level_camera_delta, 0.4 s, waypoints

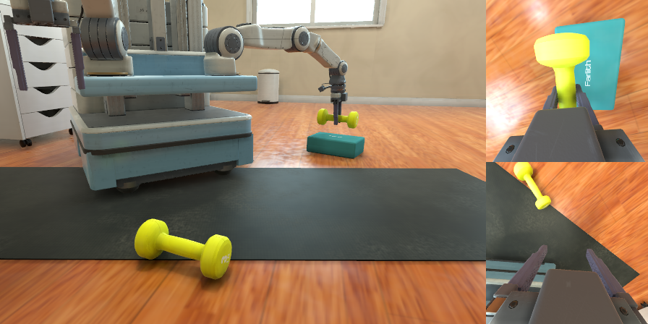R -348 23 585, 0 100 0, -86 0 -52, 80. L 451 231 1472, 10 99 8, -57 12 -81, 31. Camera 372, 0 28 96, 100 0 0

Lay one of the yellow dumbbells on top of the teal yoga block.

R500500500 L499507499499501500469
